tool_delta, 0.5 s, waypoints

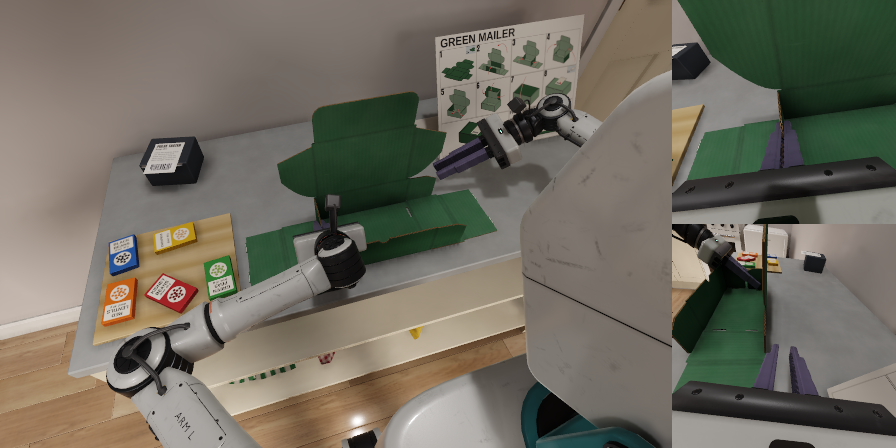R 244 571 618, -83 56 -7, -8 0 100, 20. L -54 598 466, -20 62 76, 97 0 25, 2. Base. Camera 624, -2 78 62, 100 3 0

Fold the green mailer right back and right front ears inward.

R499473552493495505480 L500500500500501500498 B500500500
